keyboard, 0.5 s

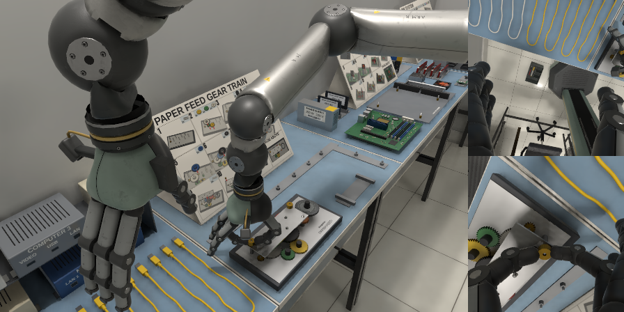R 8 572 517, 1 100 0, -100 1 3, 11, tips 0 -17 129, 23 86 141, 0 12 131, -23 86 140. L -114 306 286, 0 100 0, 50 0 87, 126, tips 0 76 145, 23 -74 147, 0 -74 147, -23 -74 147. Base. Camera 1426, -3 55 84, 100 5 0

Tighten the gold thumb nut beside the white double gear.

R> e1 z9 thumb 0 -10 2 middle 0 9 2
